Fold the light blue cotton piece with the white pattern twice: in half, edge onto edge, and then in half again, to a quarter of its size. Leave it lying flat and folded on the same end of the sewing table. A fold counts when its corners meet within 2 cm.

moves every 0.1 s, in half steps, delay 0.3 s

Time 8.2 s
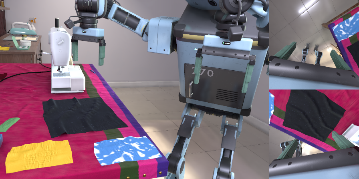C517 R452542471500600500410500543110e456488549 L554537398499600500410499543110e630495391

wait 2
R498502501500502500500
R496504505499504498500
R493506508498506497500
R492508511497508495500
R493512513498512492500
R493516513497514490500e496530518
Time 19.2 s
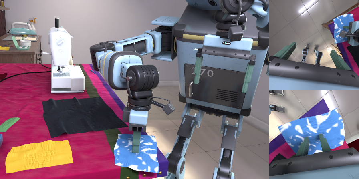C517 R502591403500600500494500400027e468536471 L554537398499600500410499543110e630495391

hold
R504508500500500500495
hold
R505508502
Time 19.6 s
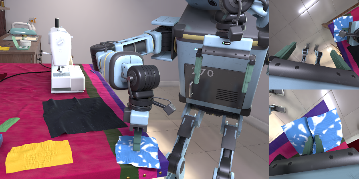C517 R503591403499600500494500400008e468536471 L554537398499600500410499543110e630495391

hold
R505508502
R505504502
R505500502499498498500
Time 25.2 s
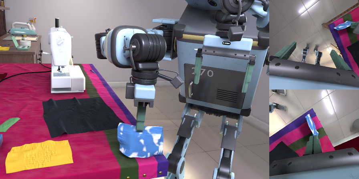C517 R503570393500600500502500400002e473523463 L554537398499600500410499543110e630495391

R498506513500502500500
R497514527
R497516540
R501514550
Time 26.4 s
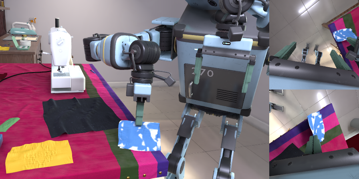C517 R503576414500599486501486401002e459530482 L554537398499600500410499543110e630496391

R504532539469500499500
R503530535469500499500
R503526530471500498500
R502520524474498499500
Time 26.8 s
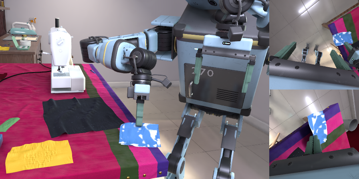C517 R503583424500593464501464407002e452534499 L554537398499600500410499543110e630495391

R503512517479498500500
R501506511486500499500
R500502504
hold
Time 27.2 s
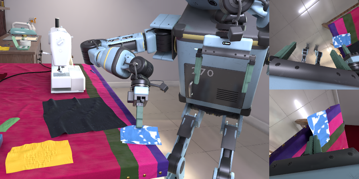C517 R504588430500583445501445417002e450538514 L554537398499600500410499543110e630495391

hold
R500500500500500500511
L503494498
R499498503500502500508 L510488494
R500488516504510503500 L516480488
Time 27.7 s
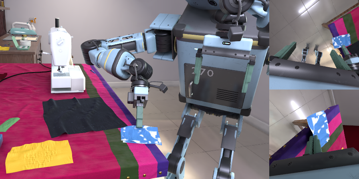C517 R504588431501581441501441419002e449539518 L554537398499600500410499543110e630495391

R501478527509520504503 L523474485
R506476519511528503500 L526468481
R513480507511532503504 L531464478
R519482496508534502500 L531462478
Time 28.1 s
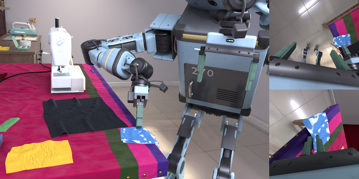C517 R504588432500581441500441419014e449539518 L556535397499600500410499543110e632495391

R523482492504534503503e523512418 L531462478
R525486491496534505500e529514417 L529464482
R526488490491532508503 L525470484
R525490491485528511500 L518480488
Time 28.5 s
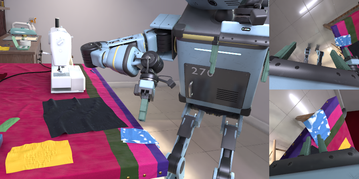C517 R507582435485585450480448417021e452541506 L563527392499600500410499543110e638492391

R520492491483526514500e538512433 L511486491
R518496492485524513500e539500435 L504492495
R518498492486522512508e535454423
R518502492490526510500e540402404
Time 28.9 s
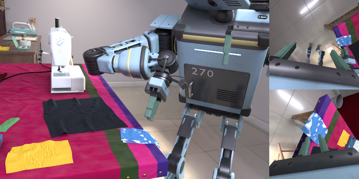C517 R512579433468581450464441428027e459545489 L568521389499600500410499543110e642490391

R517502490493532508505e553388402
R516504488496536505500e566412417
R517510486496536505506e569436431
R518514483496536505500e575460442
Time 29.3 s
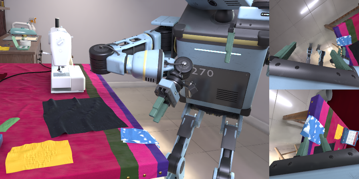C517 R516579431454572448459431440035e468535472 L569520388499600500410499543110e642490392

R520516482494536506506e569478452
R518516483494534506500e565490461
R514518483494534506505e556494469
R506520485494534506500e546500476
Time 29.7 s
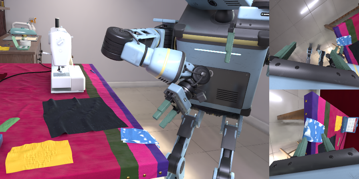C517 R520580428438567459449426456046e483520456 L569520388499600500410499543110e642490392

R500520488494534506505e540504482
R497520490494534506500e533506486
R494522490493534504503e528510489
R492522491495530503500e525508491
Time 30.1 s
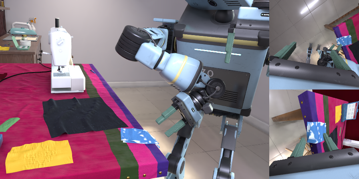C517 R524585424425562476443421476057e496519448 L569520388499600500410499543110e642490392

R492518491496526505500e523498492
R494510494497516504500e519496494
R498504497e508496498
R500502500499502498500
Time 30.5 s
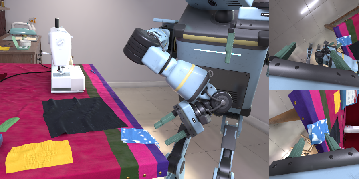C517 R523589422419558492442419493065e503520446 L569520388499600500410499543110e642490392

hold
R498500501500500500503
R484510500e500486500
R465522499e490482503
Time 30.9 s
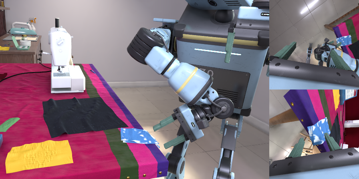C517 R522591421418557500443418500065e505520445 L569520388499600500410499543110e642490392

R457520501502500499500e481488506
R457508501502500499493 L500500500
R470496500
R487488501500500500488
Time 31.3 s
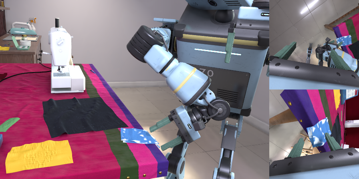C517 R519593421418557499443418500068e505518445 L569520388499600500410499543110e642490392

R499482498
R501478497500500500488
R503476498e504478500 L500500500
R501474497499502503480e511470499
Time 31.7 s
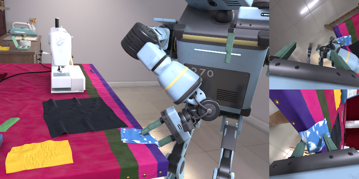C517 R512594422418558500442418499055e500516447 L569520388499600500410499543110e642490392

R506480499e514478497
R503484498497500504472e514480497
R508498498e516488496
R513510499
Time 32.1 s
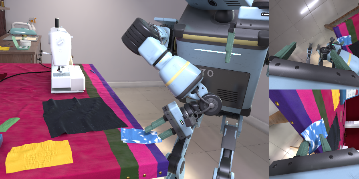C517 R514590422419559500441419498035e501512447 L569520388499600500410499543110e642490392

R510512501
hold
hold
hold
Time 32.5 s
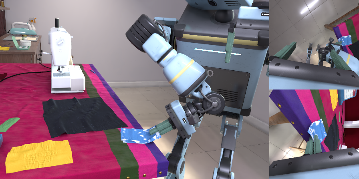C517 R516588421418558499442418499002e504510446 L569520388499600500410499543110e642490392

R500496500498502485500
R496490500499502469500
R491486500500500463500
R489484501500500463500
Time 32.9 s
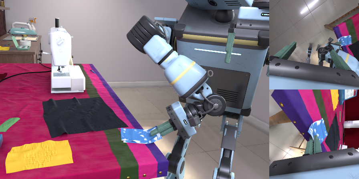C517 R516589421418557499443418499002e505511446 L569520388499600500410499543110e642490392

R487482501500500463500
R484482500500500463500
R479484500500500463500
R478486501500500463500
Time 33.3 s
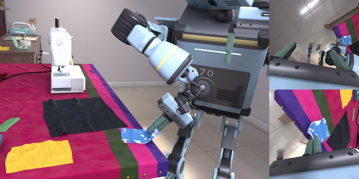C517 R514586421438578499422438500002e491506452 L569520388499600500410499543110e642490392

R475490500500500463500e438498558
R475492500500500463500
R472494500500500463500
R473498501502500467500
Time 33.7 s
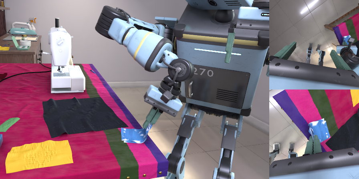C517 R509582421461592499408461500002e475504464 L569520388499600500410499543110e642490392

R484500500500500479500
hold
hold
hold
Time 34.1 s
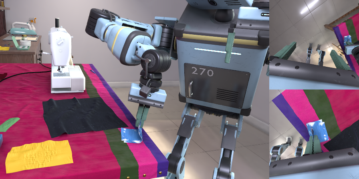C517 R503581421486599500401486500002e463506476 L569520388499600500410499543110e642490392

hold
R490504499501500486500
R483506498501500469500
R479508500502500462500
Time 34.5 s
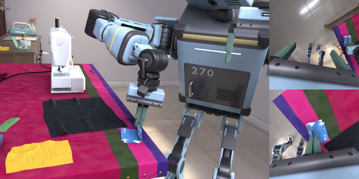C517 R503581421487599499401487500002e462506478 L569520388499600500410499543110e642490392

R479508500500500463500
R481510499500500463500
R484512500501500465500
R486512499501502465500
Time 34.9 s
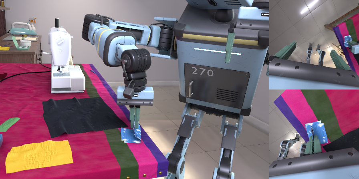C517 R500583421509600500400509499002e457511485 L569520388499600500410499543110e642490392

R487512498500502463500e489528525
R491514500498500464500
R496514500499500466500
R497508499500500479500
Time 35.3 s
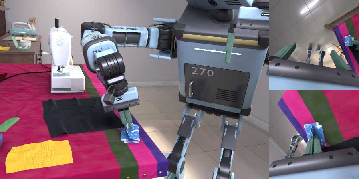C517 R497585421532595501405532500002e453518492 L569520388499600500410499543110e642490392

hold
hold
R500502500500500500500
R500502500
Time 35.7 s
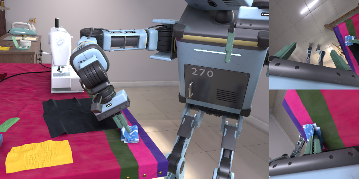C517 R495588421553585500415553500002e452524495 L569520388499600500410499543110e642490392

R500500500500500500511
R502500499
R500500500501500502524
R484494500502500515500
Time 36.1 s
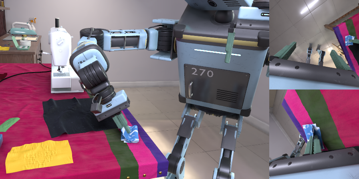C517 R495588421553585500415553500003e452524495 L569520388499600500410499543110e642490392

R470486500500500528500
R485476502500500521500
R510468501
R535480492e505484488
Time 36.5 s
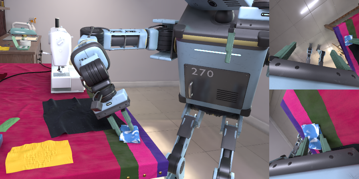C517 R493587421546589501411546500034e452523495 L569520388499600500410499543110e642490392

R548496487 Le504492503
R532502491
R512502498
hold
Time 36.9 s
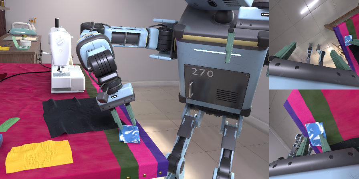C517 R497582420541591501409541500034e452519494 L569520388499600500410499543110e642490392

R500500500
R500502500
R497518499498498501500
R495534498497498504500
R497530499499500514500
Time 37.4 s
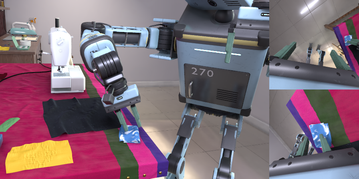C517 R500582419541591501409541500034e454518491 L569520388499600500410499543110e642489392

R501518502500500530500
R503510501500500537500
R503510501500500537500
R500510500500500537500
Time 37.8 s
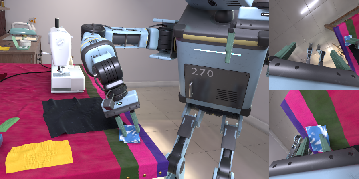C517 R499588419536593500407536499034e454520490 L569520388499600500410499543110e642489392

R498510501499500535500
R499508503500500521500
R500502504e505490493
R500486509500500500500
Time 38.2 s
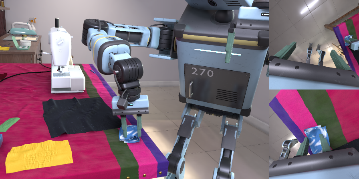C517 R499590419509600500400509499034e457515484 L569520388499600500410499543110e642489392

R501472518
R501474538
R499492556
R499510544
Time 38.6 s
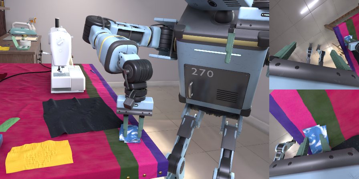C517 R499589420500600500400500499034e459512482 L569520388499600500410499543110e642489392

R500520521
R501522506
R501518502
R498514501
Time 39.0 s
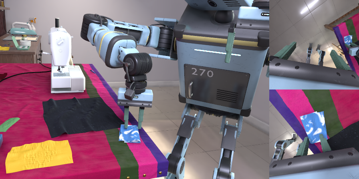C517 R499587429500600499400500499034e455511489 L569520388499600500410499543110e642489392

R496512500501500502497
R497502499500500500490
hold
R500504500500500500510
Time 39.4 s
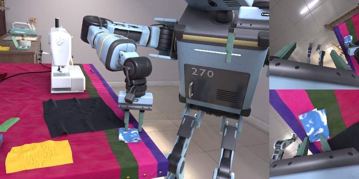C517 R499590430500600499400500499034e455513489 L569520388499600500410499543110e642489392

hold
hold
hold
hold
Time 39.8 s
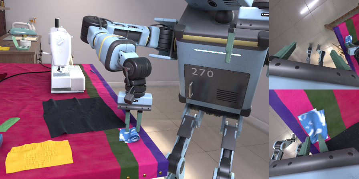C517 R499590430500600499400500499031e455513489 L569520388499600500410499543110e642489392

R502468499501500502500e503478498
R506434499500500504514e505458497
R520420495500500512500e515450482 Le500500500
R536428494501500518520e526454465
R549436489500500521500e540454448
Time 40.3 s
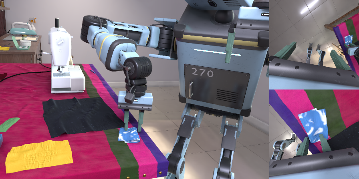C517 R499590430499600500400499499034e455511489 L569520388499600500410499543110e642489392

R555446488501500518508e547454444
R562452488500500516500
R564458487500500516505
R559468487501500513500
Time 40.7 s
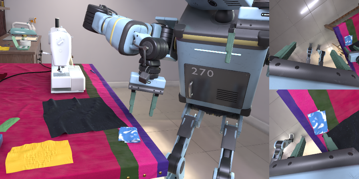C517 R507572429488599499401488499057e460501483 L569520388499600500410499543110e642489392

R550476488500500509500
R528486493500500504500
hold
hold
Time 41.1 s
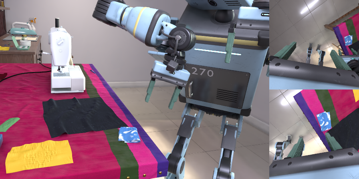C517 R520563426476597499403476499070e472493470 L569520388499600500410499543110e642489392

hold
R470516487502498495492
R439530477501498490483e459526530
R426538475499498487500e454530537
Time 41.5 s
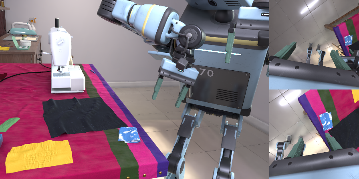C517 R524561425474597499403474499070e476491467 L569520388499600500410499543110e642489392

R429540476499498487486e458534535
R433542475500496484500e463538532
R438546475501496481484
R447558479500496479500
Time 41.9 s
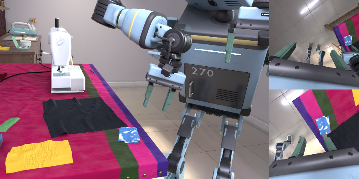C517 R514566421480598500402480498053e469496472 L569520388499600500410499543110e642489392

R462564485500496479494
R480564493499498487500
R495558498
R500542500500500500500
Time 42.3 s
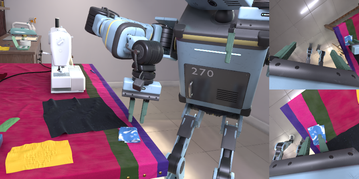C517 R500577416494600500400494495026e461506479 L569520388499600500410499543110e642489392

R500526500
R500512500
R503504501e503496496
R504504500500498500500e505494493
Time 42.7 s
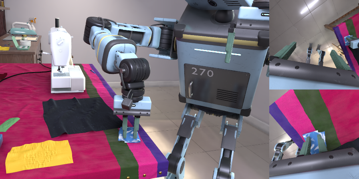C517 R497589415500600500400500494022e460514480 L569520388499600500410499543110e642489392

R507504501500494500500
R512504500500494500500
R514504501500494500500
R514504501500494500500
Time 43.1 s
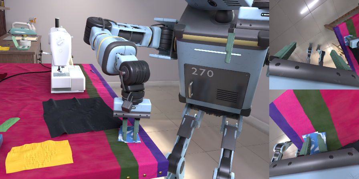C517 R497590415500600500400500494022e460513479 L569520388499600500410499543110e642489392

R512504500500494500500
R510504501502496499500
R505502502
R503496501
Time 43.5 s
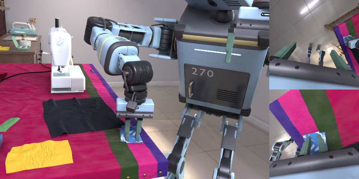C517 R499590415500600500401500489022e461513478 L569520388499600500410499543110e642489392

R501486502500500500509
R500470500
R506456499499500503526
R529448502500502509500
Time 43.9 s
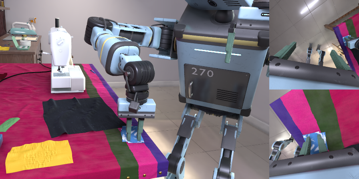C517 R500590415500600500401500487022e461513478 L569520388499600500410499543110e642489392

R546448504500506516500
R534468504501506513500e521470479
R511488503e508484493
Re502496499
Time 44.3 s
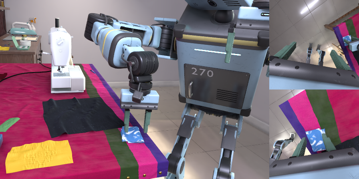C517 R502583415498600500401498487050e462509477 L569520388499600500410499543110e642489392

hold
hold
hold
R496502500500498484489
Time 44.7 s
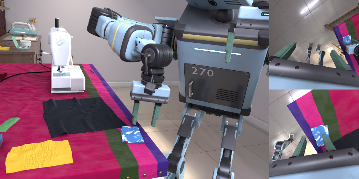C517 R507577416491600500401491490050e465505474 L569520388499600500410499543110e642489392

R491504500501498469478
R487510501503498464500
R489512501503496464489
R489514501503496464500
